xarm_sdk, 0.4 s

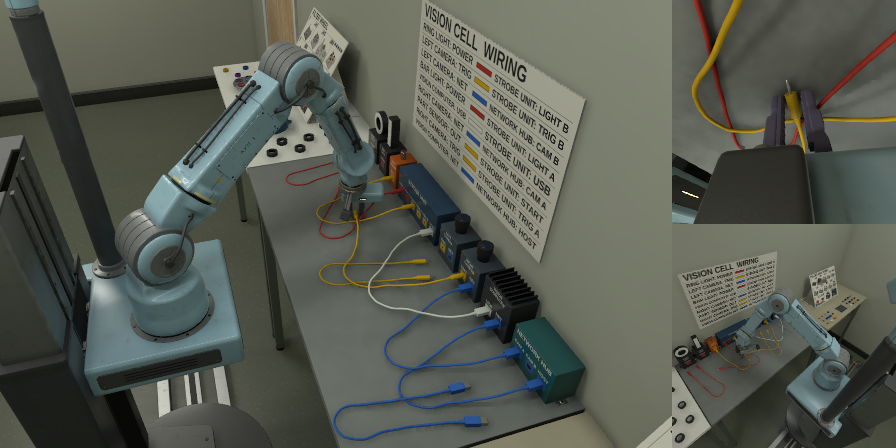R 532 263 15, 6 20 -98, 96 -28 0, 18. Base. Camera 164 -847 863, 22 76 -61, 96 -29 -1
arm.set_servo_cartesian([531.6, 263.3, 15.4, -179.9, -12.0, 73.7])
arm.set_gripper_position(208)
base.move(0.0, 0.0, 0.0)

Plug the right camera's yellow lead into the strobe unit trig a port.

arm.set_servo_cartesian([531.4, 261.7, 15.4, -179.9, -12.0, 73.8])
arm.set_gripper_position(0)
